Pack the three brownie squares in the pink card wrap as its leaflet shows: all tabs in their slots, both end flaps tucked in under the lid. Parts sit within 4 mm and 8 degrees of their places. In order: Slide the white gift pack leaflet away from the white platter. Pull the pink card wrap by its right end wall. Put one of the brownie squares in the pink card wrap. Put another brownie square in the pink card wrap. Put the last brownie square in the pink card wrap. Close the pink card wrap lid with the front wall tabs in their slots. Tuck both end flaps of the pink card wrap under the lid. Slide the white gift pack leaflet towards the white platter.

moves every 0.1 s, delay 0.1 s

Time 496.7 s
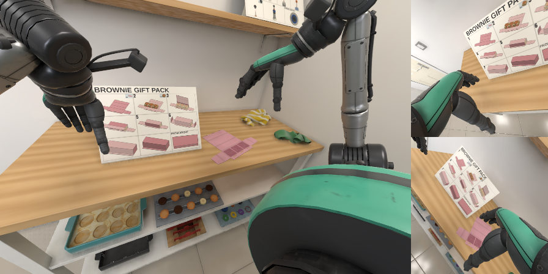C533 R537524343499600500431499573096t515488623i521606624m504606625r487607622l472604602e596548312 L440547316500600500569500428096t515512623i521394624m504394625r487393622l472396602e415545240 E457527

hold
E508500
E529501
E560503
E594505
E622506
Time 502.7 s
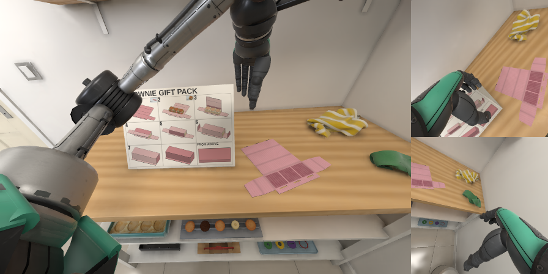C538 R625523231500600501546499589096t515488623i521606624m504606625r487607622l472604602e614546166 L522531334499600492471492405052t516483624i521417625m504414625r488412622l473415610e441522320 E528530

L452483525498495501500t499510500i500496500m500499500l499496499e455478485
L452484524498494501500e460482484
L452484524497494501500t500505500l499496499e467491486
L452486524497495501500l500499500e473499489
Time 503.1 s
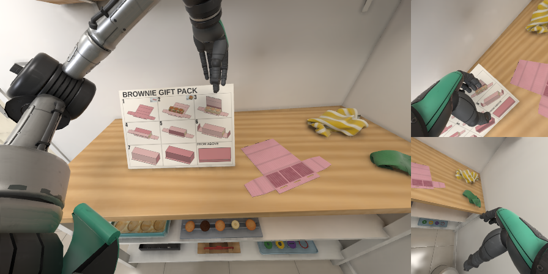C538 R625522231500600501546499589096t515488623i521606624m504606625r487607622l472604602e614546166 L501524344499599488479488403064t515492624i521414625m504413625r488413622l472411609e423515313 E528530

L452490525498495501500e475505490
L451493525498494501500e479505491
L450496525498494501500e480507491
L450498525498495501500e480507490
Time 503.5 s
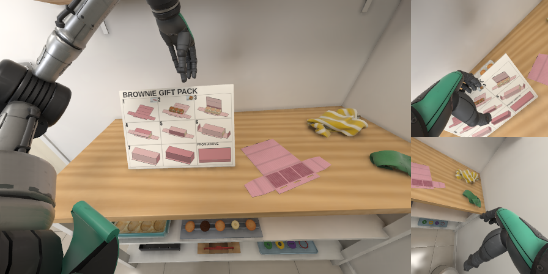C538 R625523231500600501546499589096t515488623i521606624m504606625r487607622l472604602e614546166 L482521353500599485486485402065t515493625i521413625m504413625r488413622l473411609e416517310 E528530

L450501525498495501500e483506491
L451503525498495502500e485505491
L452505524498494502500
L456508521498495501500
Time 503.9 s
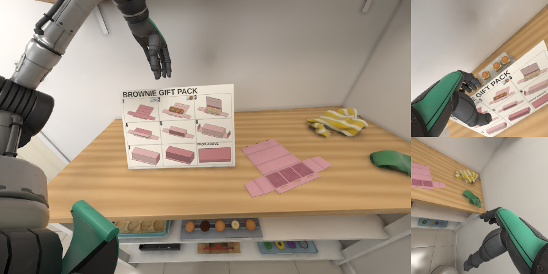C538 R625522231500600501546499589096t515488623i521606624m504606625r487607622l472604602e614546166 L458522365500598481495481402065t515493625i521413625m504413625r488413622l473411609e407520305 E528530

L463511517498496501500
L476518509499497501500
L488524502
L496527498
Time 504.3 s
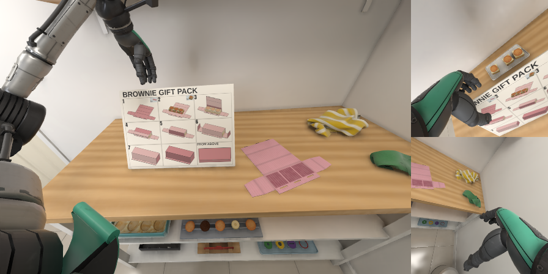C538 R625522231500600501546499589096t515488623i521606624m504606625r487607622l472604602e614546166 L447529369500598479499479402065t515493625i521413625m504413625r488413622l473411609e402524302 E528530

L499528496
L500526496
L500522496
L500513498
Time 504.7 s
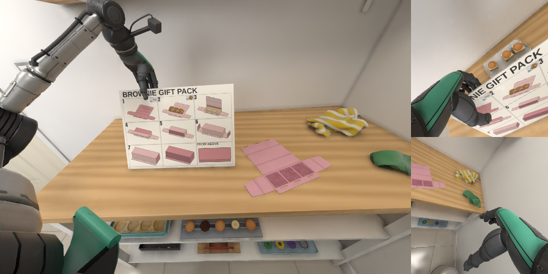C538 R625522231500600501546499589096t515488623i521606624m504606625r487607622l472604602e614546166 L447541367500598479499479402065t515493625i521413625m504413625r488413622l473411609e397528298 E528530

L500505499
hold
hold
Lt500498500i500503500m500503501r500503500l500501500
Lt500496500i500505500m500505501r500505500l500503500
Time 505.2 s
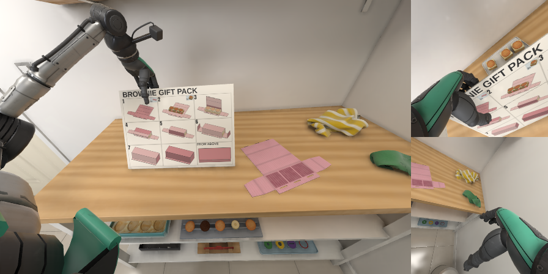C538 R625522231500600501546499589096t515488623i521606624m504606625r487607622l472604602e614546166 L447542367500598479499479402064t515493625i521414625m504413625r488413622l473412609e397529298 E528530

Lt500496500i500505500m500505500r500505500l500504500
Lt500496500i500505500m500505500r500505500l500504500
Lt500496500i500505500m500505500r500505500l500504500
Lt500496500i500505500m500505500r500505500l500504500
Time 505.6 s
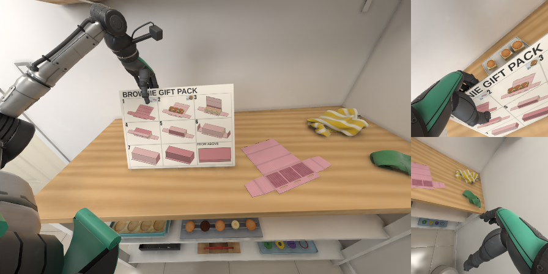C538 R625522231500600501546499589096t515488623i521606624m504606625r487607622l472604602e614546166 L447542367500598479499479402053t515488625i521420625m504420625r488420622l473417610e397529298 E528530

Lt500496500i500505500m500505500r500505500l500503500
Lt500496500i500505500m500505500r500505500l500503500
Lt500496500i500505500m500505500r500505500l500503500
Lt500496500i500505500m500505500r500505500l500503500
